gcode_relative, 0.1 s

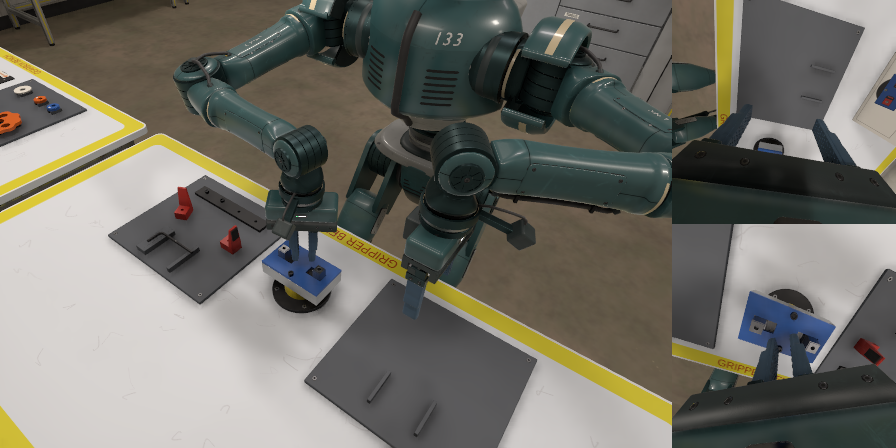R 421 -5 892, 0 0 -100, 57 -82 0, 18. L 429 225 982, 1 0 -100, 100 0 1, 85. Base. Camera 825 345 1459, -60 -42 -68, -59 80 3

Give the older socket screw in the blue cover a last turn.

T1 G91 G1 X0.5 Y0.7 Z-0.2 A0.0 B0.0 C4.0 S17.6
